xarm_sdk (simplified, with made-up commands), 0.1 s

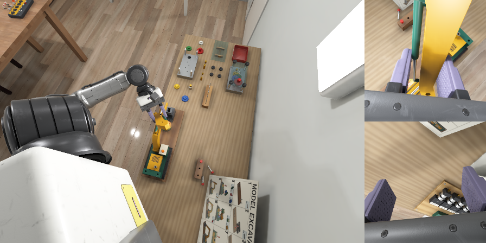R 60 -239 210, -2 -1 -100, 2 -100 1, 94. L 233 318 333, 1 -75 -66, -99 6 -8, 37. Base. Head 61 69. Camera 187 49 936, 18 31 -93, 87 -49 0
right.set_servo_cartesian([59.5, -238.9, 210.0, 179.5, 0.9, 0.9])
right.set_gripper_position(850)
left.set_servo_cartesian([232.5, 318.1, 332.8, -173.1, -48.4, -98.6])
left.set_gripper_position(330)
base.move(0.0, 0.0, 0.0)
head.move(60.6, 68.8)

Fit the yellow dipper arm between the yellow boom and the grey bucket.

right.set_servo_cartesian([59.6, -239.5, 210.2, 179.5, 0.8, 0.9])
left.set_servo_cartesian([243.0, 371.3, 320.8, -170.0, -60.0, -85.1])
left.set_gripper_position(229)
base.move(-0.1, -0.1, 0.0)
head.move(60.5, 68.8)
